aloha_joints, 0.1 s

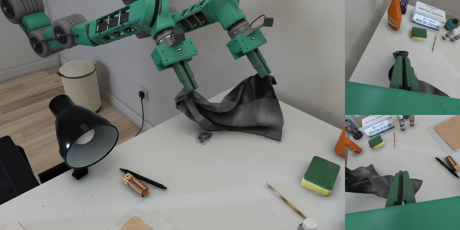R joints -25 44 57 14 141 83 -6, 738 52 906, 73 8 -68, 12 -99 1, 6. L joints 0 38 61 18 145 85 -11, 777 278 906, 71 17 -68, 24 -97 1, 5. Torso joints 93. Base. Camera 1254 -323 1290, -69 42 -58, 51 86 0
[0.001, 0.665, 1.066, 0.319, 2.532, 1.486, -0.196, 0.05, -0.445, 0.773, 0.990, 0.238, 2.468, 1.447, -0.101, 0.06, 0.093, 0.000, 0.000, 0.000]

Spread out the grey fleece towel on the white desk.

[-0.007, 0.494, 1.278, 0.396, 2.463, 1.639, -0.279, 0.07, -0.428, 0.653, 1.168, 0.282, 2.439, 1.575, -0.180, 0.07, 0.093, 0.000, 0.000, 0.000]
